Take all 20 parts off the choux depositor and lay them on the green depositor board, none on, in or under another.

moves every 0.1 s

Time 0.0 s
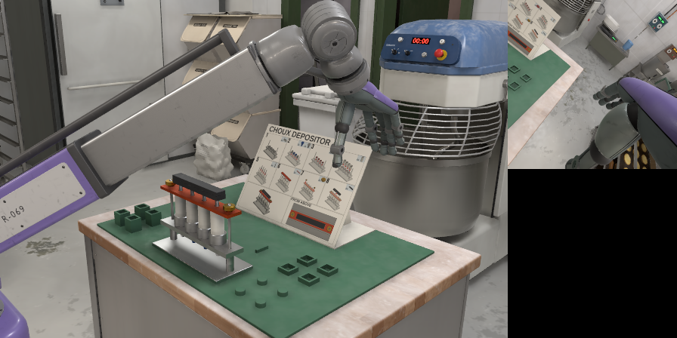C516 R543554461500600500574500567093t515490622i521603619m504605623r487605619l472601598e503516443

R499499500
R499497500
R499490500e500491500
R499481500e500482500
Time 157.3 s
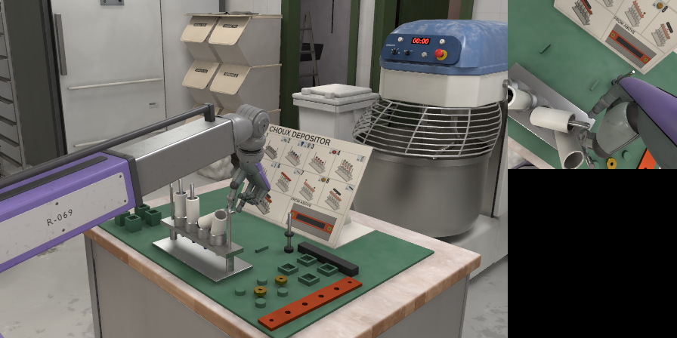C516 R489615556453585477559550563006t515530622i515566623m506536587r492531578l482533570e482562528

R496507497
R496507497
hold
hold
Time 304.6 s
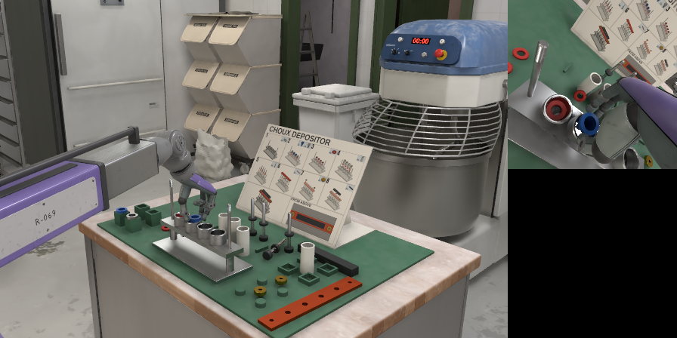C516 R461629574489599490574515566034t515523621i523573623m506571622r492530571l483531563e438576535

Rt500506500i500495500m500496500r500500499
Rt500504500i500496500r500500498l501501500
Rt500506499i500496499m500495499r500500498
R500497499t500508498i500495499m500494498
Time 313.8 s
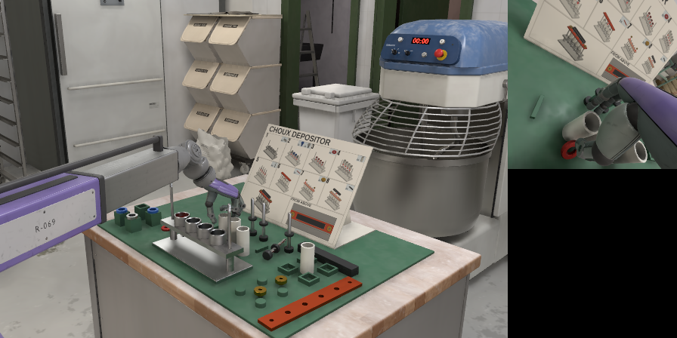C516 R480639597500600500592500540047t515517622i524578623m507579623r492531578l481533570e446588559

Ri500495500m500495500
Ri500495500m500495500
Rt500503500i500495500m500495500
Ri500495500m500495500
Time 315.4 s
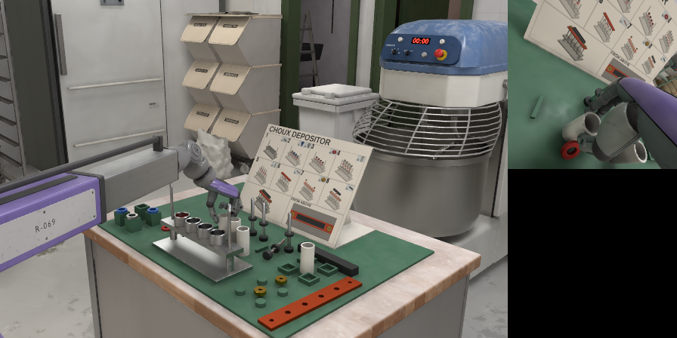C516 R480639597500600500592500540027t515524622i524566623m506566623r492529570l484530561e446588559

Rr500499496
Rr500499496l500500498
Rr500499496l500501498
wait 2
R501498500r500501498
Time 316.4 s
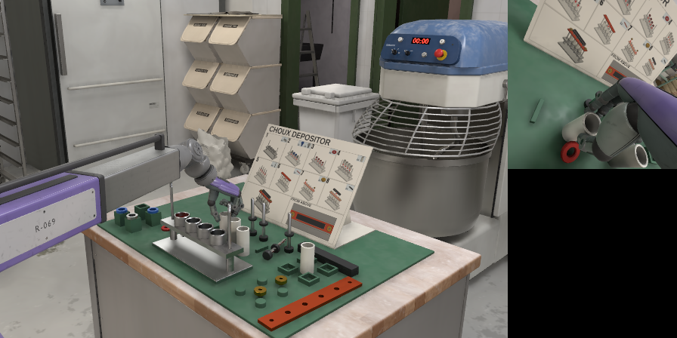C516 R481639599500600500592500540027t515524622i524566623m506566623r492529565l483531557e447587561

R501498506
R497498508
R493498510
R490498512
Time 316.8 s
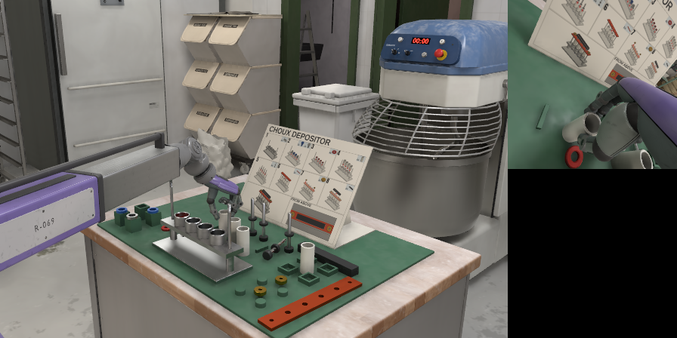C516 R480639603500600500592500540027t514524622i524566623m506566623r492528565l483531557e446587564

R489498512
R491500510
R493502506
R496502503
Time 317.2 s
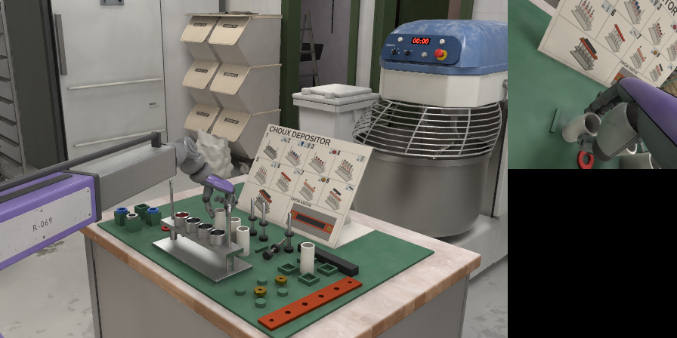C516 R476639607500600500592500540027t514524622i524566623m506566623r492528565l483531557e443588568

hold
Rt502514496i499493499
hold
hold
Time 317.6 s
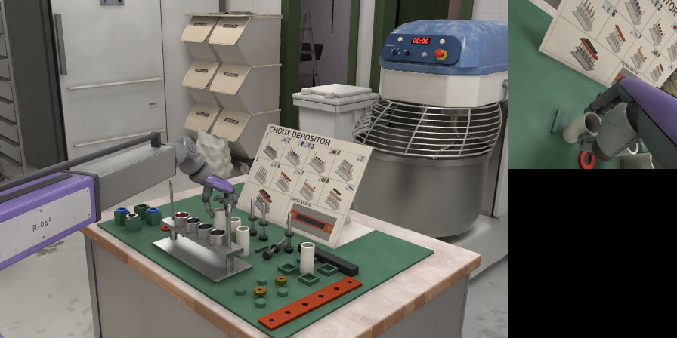C516 R476639607500600500592500540027t514524622i524567623m506566623r492528565l483531557e443588569

Rt501507499i500496499m500497499r500500499
Rt499500500i500499500m500499500r501500500l499500500
Rt500499500i500501500m500501500r499500500l499500500
Rt500499500r499500500l501500500
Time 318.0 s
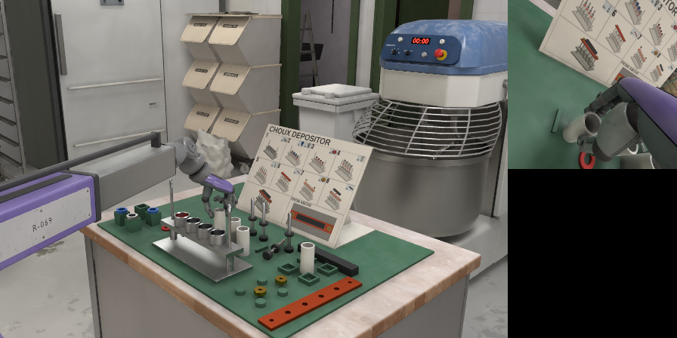C516 R476639607500600500592500540030t514523622i524568623m506567623r492528565l482531557e443588569

Rt500499500i500501500m500501500l501500500
Rt500499500i500501500m500501500
Rt500495500i500505500m500505500l500500501
Rt501493500i500509500m500510500r500500504l500500505
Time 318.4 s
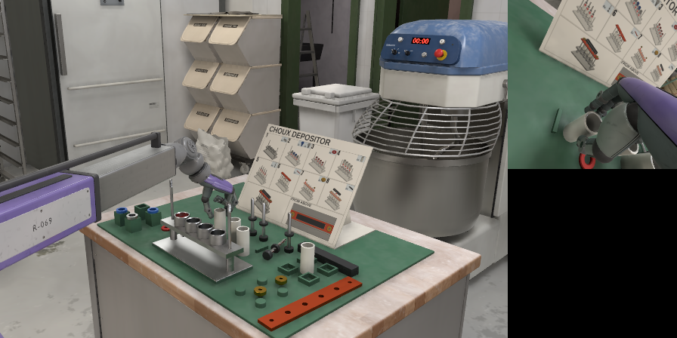C516 R476640607500600500592500540036t514520622i524571623m506571623r492528565l482531557e443588569

Ri500509500m500510500r500502509l500500509
Rt501497500r500502508
Rt501500500r500502506l500501507
Rl500502504
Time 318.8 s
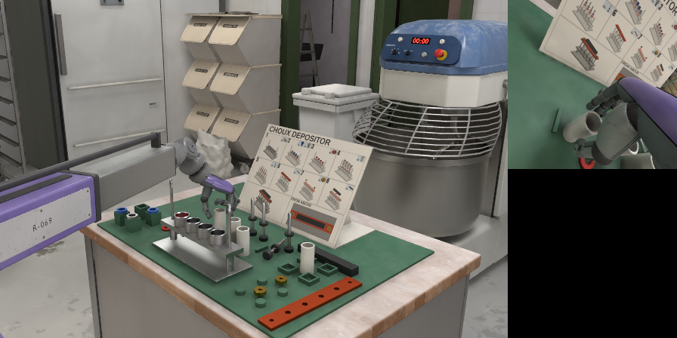C516 R476640607500600500592500540048t515516622i524578623m506579623r492531575l482531566e443588569

Rt500501500r500501503l500502504
hold
R500494498l500500503
R500485498l500500501
R500472498l500500501
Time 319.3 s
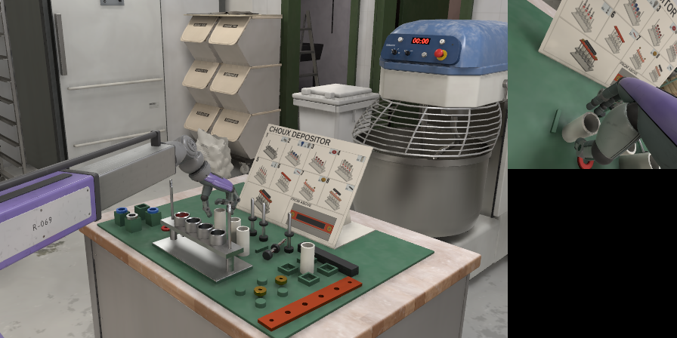C516 R476637607500600500592500540048t515516622i524578623m506579623r492531578l482532570e443586569

R499460497501499500500
R495454492501496499500t500495500i500505500m500504500
R490454483502493497500t500492500i500509500m500508500
R483462474503489495500t500489500i500511500m500510500
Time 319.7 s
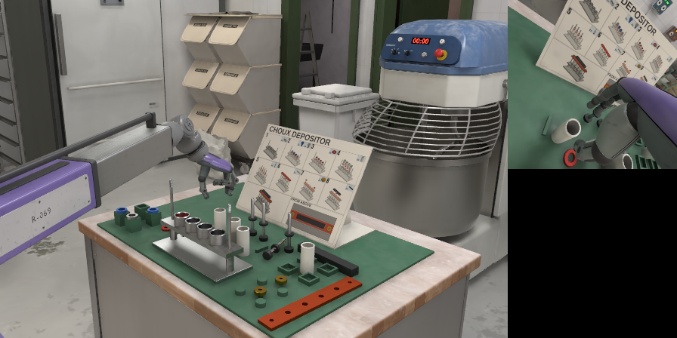C516 R474621604502600501590498544056t515512622i524583623m506583623r492531578l482532570e441573564

R477471468504487493500t500490500i500510499m500510500
R470484464506487492500
R464498462507489490500
R460510462508491489500
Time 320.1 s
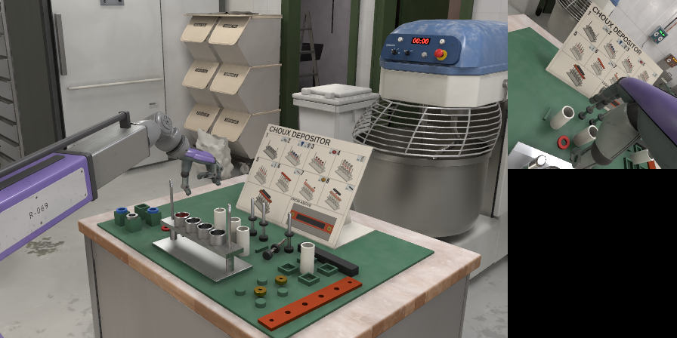C516 R464614592512599510580484558075t515503622i524593622m506593623r492531578l482532570e429571544

R459519464509492489500
R465520470508494491500
R473516478506496493500
R484509486503498496500
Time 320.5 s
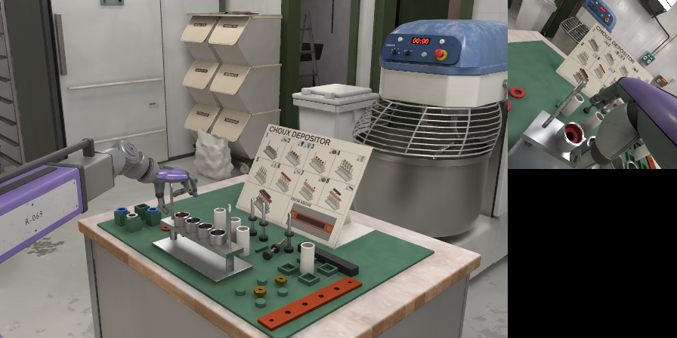C516 R450621581524595521572468562076t515502622i524593622m506593623r492531578l482532570e414582525

R492504493
hold
hold
hold
hold
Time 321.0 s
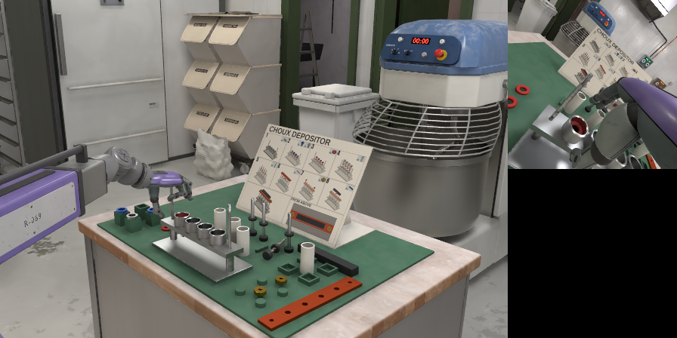C516 R448622579525594522571466562076t515502622i524593622m506593623r492531578l482532570e412584523

R501499497 B501501500
R500499493 B504503500
R499499490 B507505500
R499500488 B509507500
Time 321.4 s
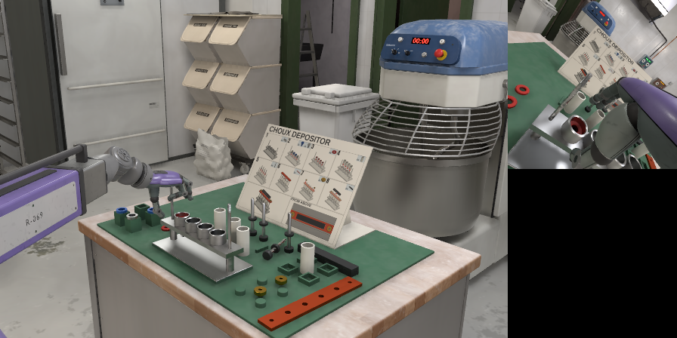C516 R448622579525594522571466562076t515502622i524593622m506593623r492531578l482532570e412584523

R499500486 B510508500
R499499485 B510508500
R499499485 B510508500
R499499486 B509507500
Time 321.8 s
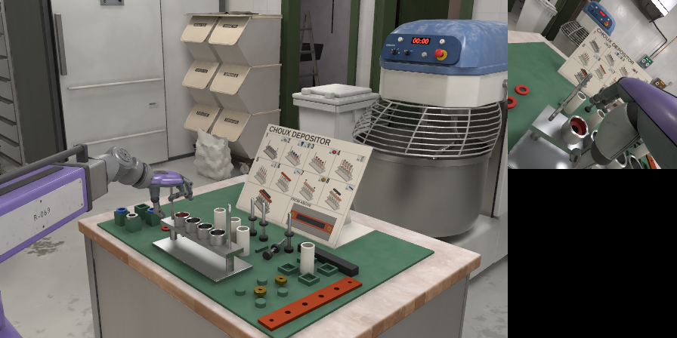C516 R448622579525594522571466562076t515502622i524593622m506593623r492531578l482532570e412584524

R498499490 B507505500
R499499493 B504504500
hold
R500499498
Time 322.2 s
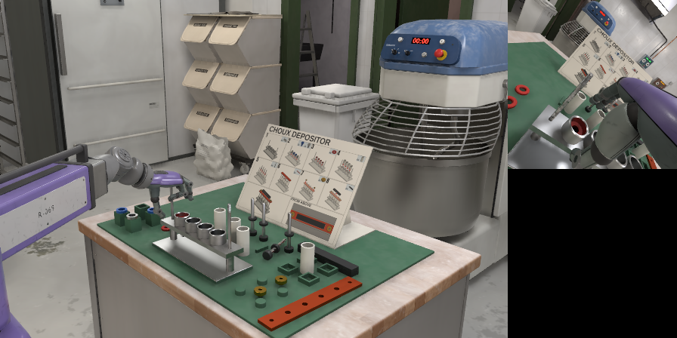C516 R448623579525594522571466562076t515502622i524593622m506593623r492531578l482532570e412584524

hold
hold
R500499499
hold
hold
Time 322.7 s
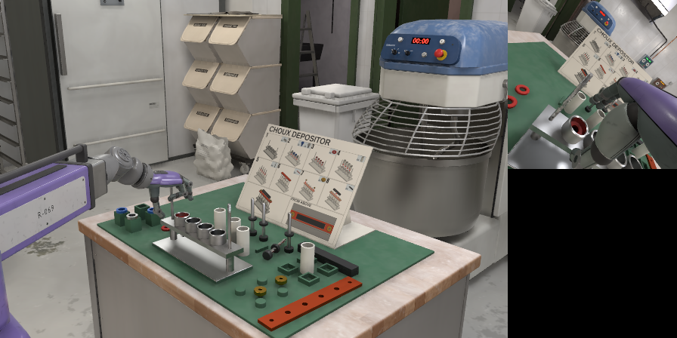C516 R448622579525594522571466562076t515502622i524593622m506593623r492531578l482532570e412584524

R500503498504500496500
R499506498508500491500
R499509497511500487500
R498511497513500486500
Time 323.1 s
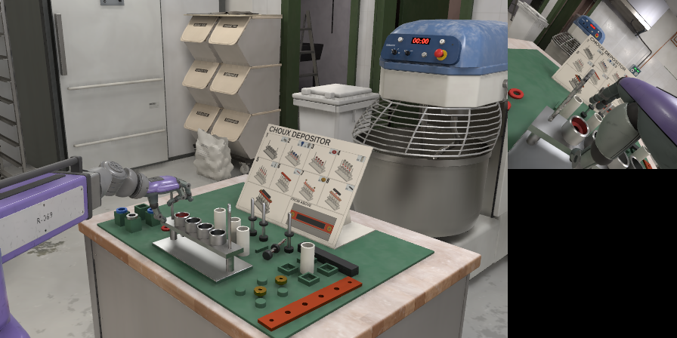C516 R448625579537587532566451558076t515502622i524593622m506593623r492531578l482532570e409590521

R498512497514500485500
R498513497514500485500
R498513498514500485500
R499513498514500485500
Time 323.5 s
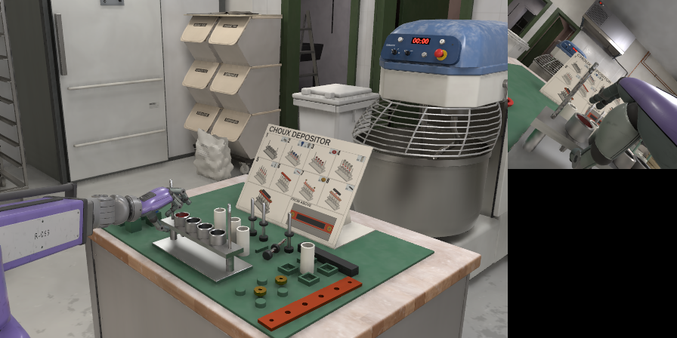C516 R448630579553571546553429547076t515502622i524593622m506593623r492531578l482532570e404605516

R499512498514500485500
R499512498515500484500
R499513499515499484500
R499513499514499485500
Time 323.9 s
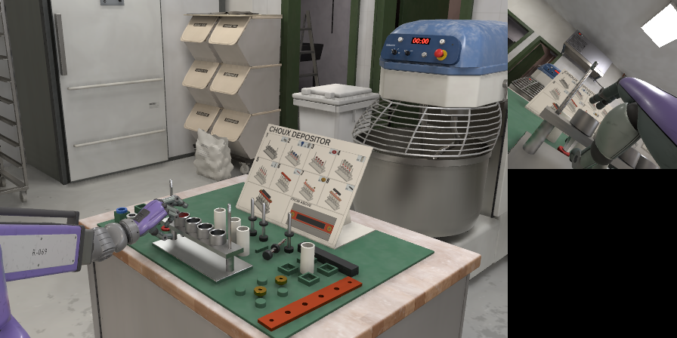C516 R448634579566548558536412532076t515502622i524593622m506593623r492531578l482532570e403622516

R500512499514500485500
R501511500514500485500
R502511501513500486500
R503509501511500489500
